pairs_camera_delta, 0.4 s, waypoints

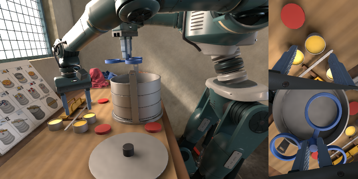R -29 -142 644, 6 96 28, -56 26 -79, 17. L -199 69 556, 7 96 28, -87 20 -45, 64. Base. Camera 306, -6 -96 -28

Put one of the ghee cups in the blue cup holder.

R: position x=+30 y=+43 z=-6 rotation rx=-0.2 ry=+0.0 rz=-0.2 grip=-16 | L: position x=-4 y=+21 z=+5 rotation rx=+0.1 ry=+2.3 rz=+1.4 | base forward=+0 left=+0 turn_left=+0.0
